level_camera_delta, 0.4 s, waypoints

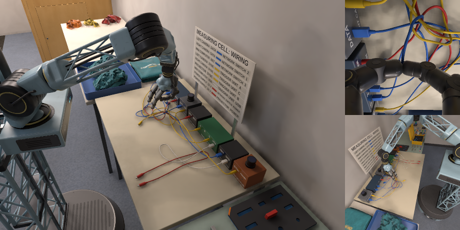R -29 812 1185, -6 99 12, -92 0 -39, 0, tips 0 -11 159, 30 95 176, 0 8 161, -30 95 177. Base. Camera 909, 1 62 79, 100 -1 0

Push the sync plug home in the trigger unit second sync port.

R502489502500500500501t500508495i500501500m500487492r500500500 B500500500
